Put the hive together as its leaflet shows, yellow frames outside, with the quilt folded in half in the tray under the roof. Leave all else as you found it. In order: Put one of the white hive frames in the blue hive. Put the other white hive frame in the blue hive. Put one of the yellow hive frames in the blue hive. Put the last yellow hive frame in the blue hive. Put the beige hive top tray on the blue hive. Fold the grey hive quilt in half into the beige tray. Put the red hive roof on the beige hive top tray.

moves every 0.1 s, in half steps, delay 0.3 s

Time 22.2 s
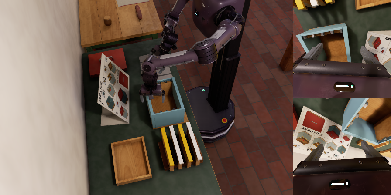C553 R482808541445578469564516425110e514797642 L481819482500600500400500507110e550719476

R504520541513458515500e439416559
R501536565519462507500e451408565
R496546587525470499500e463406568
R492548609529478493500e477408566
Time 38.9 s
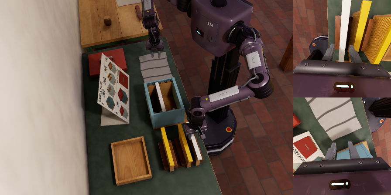C553 R487822575500600500598500481035e480732645 L537835430500600500402500481042e601728432

L498542501
L500538500
L503526501
L503514503
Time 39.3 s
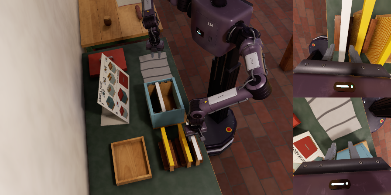C553 R487822575500600500598500481035e480732645 L537842430500600500402500481042e599730432

hold
hold
L502498499500498500460
L502498499500498500460
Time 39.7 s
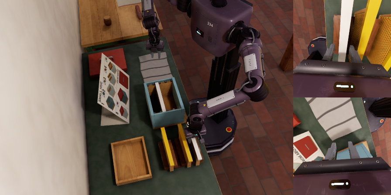C553 R487822575500600500598500481035e480732645 L537847430500600500402500481042e597733432

L501498502500500500460
hold
L503498501500500500465
hold
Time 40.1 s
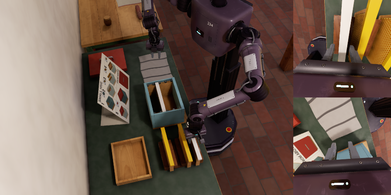C553 R487822575500600500598500481035e480732645 L537847430500600500402500480042e597734432

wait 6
L501498502
hold
hold
hold
L503482501
L503462501
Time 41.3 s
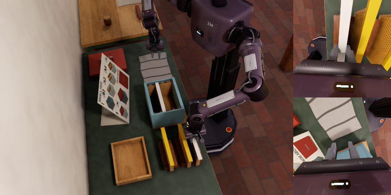C553 R487822575500600500598500481035e480732645 L536847430500600500402500480021e597734432

L501434502e516470499
L501410502e521456500
L501396504e523456501
L500392506e518460503
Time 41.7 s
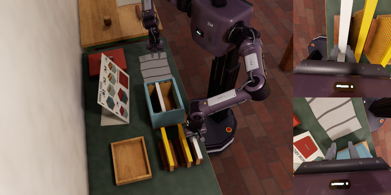C553 R487822575500600500598500481035e480732645 L536841430500600500402500480021e599732432

L495398516e512460505
L487400531
L479412553e483460507
L471428570e468450512
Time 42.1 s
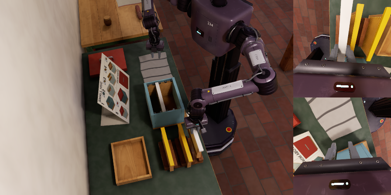C553 R487822575500600500598500481035e480732645 L536819431500600500402500480021e604723432

L464450585e452450515
L460470592502502499500e441458518
L459486597e434472518
L459496599e430486518
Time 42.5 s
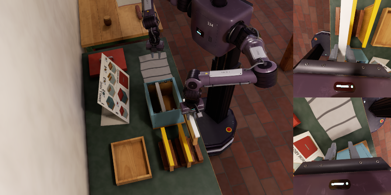C553 R487822575500600500598500481035e480732645 L531801443500600499402500480021e602713434

L459498597e425492521
L459498597e424496526
L459498597e422498533
L459498599e420498540
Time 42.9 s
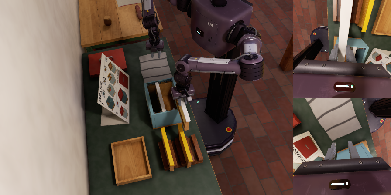C553 R487822575500600500598500481035e480732645 L521799464500600500402500481021e588707438

L459500599e422496545
L461502596e426484557
L462508592e429488562
L465512584e436504556
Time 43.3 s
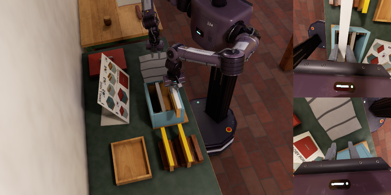C553 R487822576500600500598500481035e480732645 L511799486501600500402501481021e571706445

L477518560e452514540
L489520531
L499512509
hold
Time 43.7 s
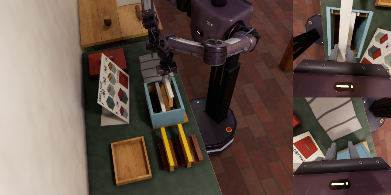C553 R487822576500600500598500481035e480732645 L502801505501600500402501481021e555704458

L504498499
hold
L503500501
L503514501
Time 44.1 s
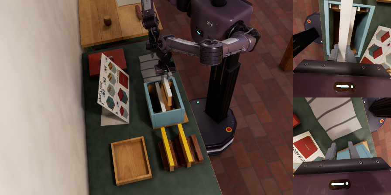C553 R487822575500600500598500481035e480731644 L501804507500600500402500481021e552706460

L504532499
L504560499
L504586499
L504598499499502503500
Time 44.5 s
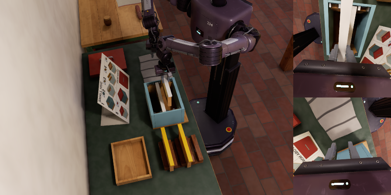C553 R487822576500600500598500481035e480732645 L501806508500600500402500481021e551707460

L502596499e478552511
L502580499e481546512
L504562501e487538510
L504544501
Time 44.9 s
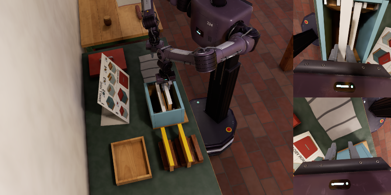C553 R487822575500600500598500481035e480732645 L501825507500600500402500482021e547717461

L504532499
L502524499
L504520499
L504510499
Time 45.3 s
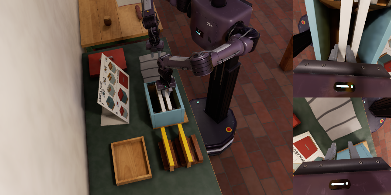C553 R487822576500600500598500481035e480732645 L501839508500600500402500482021e544726463

hold
hold
hold
hold
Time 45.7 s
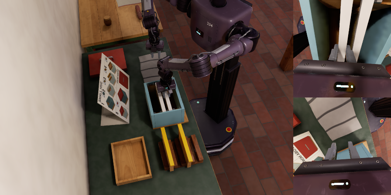C553 R487822576500600500598500481035e480732645 L501842507500600500402500482021e543729464

L502498499
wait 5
L504498501500500500510
L504498499500500500507
hold
hold
hold
hold
L503496501
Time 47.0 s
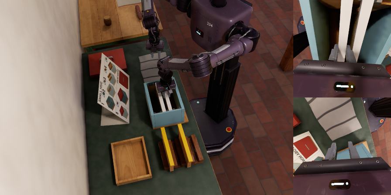C553 R487822576500600500598500481035e480732645 L501842507500600500402500482028e543729464

L503484501
L503468497500500500514
L502448480
L502440460
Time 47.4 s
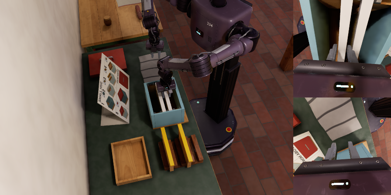C553 R487822576500600500598500481035e480732645 L501842507500600500402500482028e543729464

L502462432
L501490410
L499504398e534490467
L499506398e531492472
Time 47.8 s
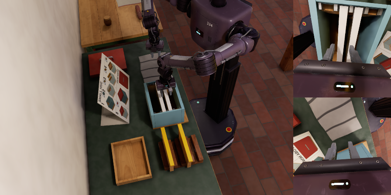C553 R487822576500600500598500481035e480732645 L501831501500600500402500482042e547722460

L496504401500498500500e528498475
L499504402e527514473
L500504399e527522473
L500506399e526526475
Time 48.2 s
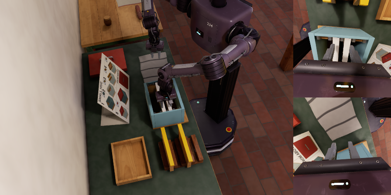C553 R487822575500600500598500481035e480732645 L500832479500600500402500482042e555720452

L500504399e524526478
L498504400e513522488
L500506399e510524491
L499506402e503526495
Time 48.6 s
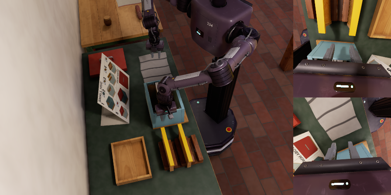C553 R487822576500600500598500481035e480732645 L499833457500600500402500481042e562723446

L499504404e496530499
L498502413e487530506
L501502437
L501500462
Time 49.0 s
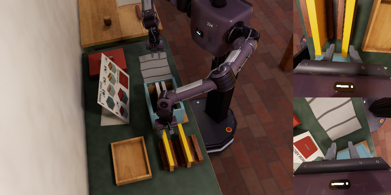C553 R487822575500600500598500481035e480732645 L499834435500600500402500481042e565728443

L503498482
L503498497
hold
hold
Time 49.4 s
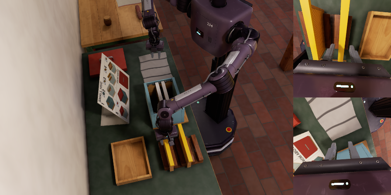C553 R487822575500600500598500481035e480732645 L498835422500600500402500481042e563732444

L503512501
L503526501
L504538501
L504542501
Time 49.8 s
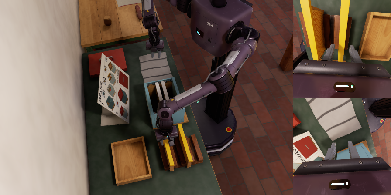C553 R487822576500600500598500481035e480732645 L498835422500600500402500481042e563732444

L504538501
L504526501
L504514501
hold
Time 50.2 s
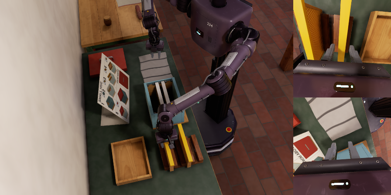C553 R487822575500600500598500481035e480732645 L499844422500600500402500481042e561737445

hold
L504498501500500500460
L504498501500500500460
L503498501500500500460
L503498501501500502460
hold
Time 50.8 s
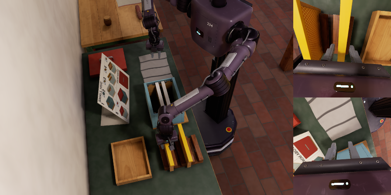C553 R487822575500600500598500481035e480732645 L499847422500600500402500481042e560740446

hold
L503498501500500500500
hold
hold
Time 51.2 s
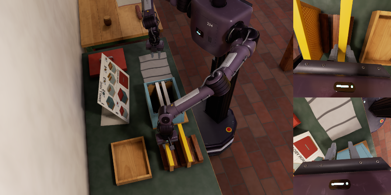C553 R487822576500600500598500481035e480732645 L499847423500600500402500481022e561740446

hold
hold
L504482501
L504462501
L502432499
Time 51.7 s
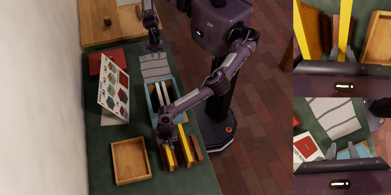C553 R487822575500600500598500481035e480732645 L499847423500600500402500481022e561740446

L503406501
L503392503
L504390507e510436499
L499394517
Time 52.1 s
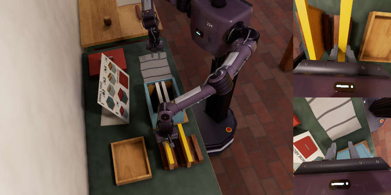C553 R487822575500600500598500481035e480732645 L499837422500600500402500481022e563735444

L497398530
L493412552
L488426571
L485446586e485466519
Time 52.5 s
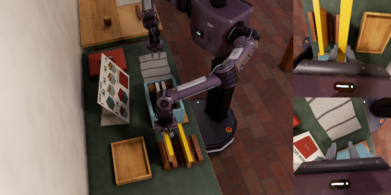C553 R487822575500600500598500481035e480732645 L498814425500600500402500481022e567721443

L482466598e476468524
L482482604e472484523
L480492605e468494525
L482496602e463484535
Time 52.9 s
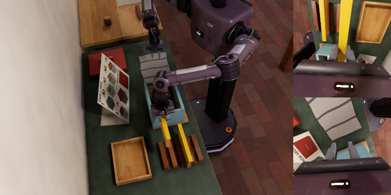C553 R487822575500600500598500481035e480732645 L495800441500600500402500481022e568712444

L482496602e459486538
L483496602e459494538
L484498603e456504539
L483498602e455506543
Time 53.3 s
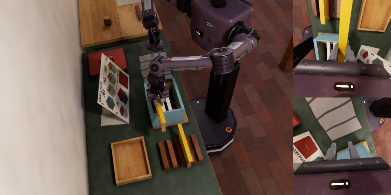C553 R487822575500600500598500481035e480732645 L490799464500600500402500481022e562708450

L483502602e454506548
L482504598
L484510591
L492516561
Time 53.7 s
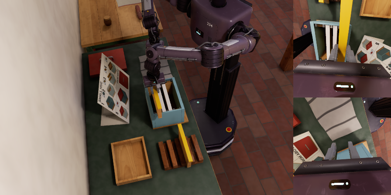C553 R487822576500600500598500481035e480732645 L485799487500600500402500481022e553708458

L497518532
L501510510
hold
hold
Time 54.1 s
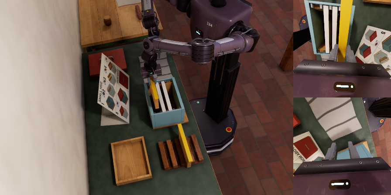C553 R487822576500600500598500481035e480732645 L482803503500600500402500481022e545711468

hold
hold
hold
L504512499
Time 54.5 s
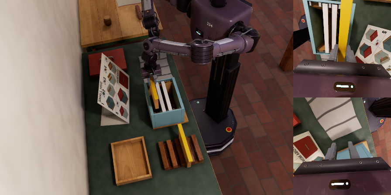C553 R487822575500600500598500481035e480732645 L482804504500600500402500481022e544712468

L505532496
L506560498
L504582499
L504594501500502500500e479556515
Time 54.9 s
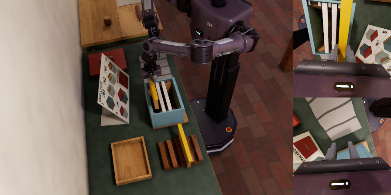C553 R487822576500600500598500481035e480732645 L482807504500600500402500481022e543712468

L502594499e482554516
L502578499e486546515
L504558499e491538511
L504540501e493530511
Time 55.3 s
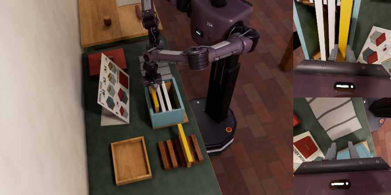C553 R487822575500600500598500481035e480732645 L482826504500600500402500482022e540722469

L504530501e493522511
L504522499
L504518499
L502508499
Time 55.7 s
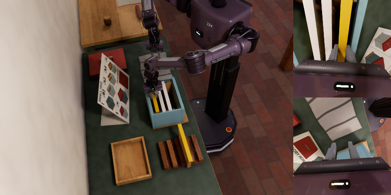C553 R487822576500600500598500481035e480733645 L481839504500600500402500482022e538731472

hold
hold
L504496499
hold
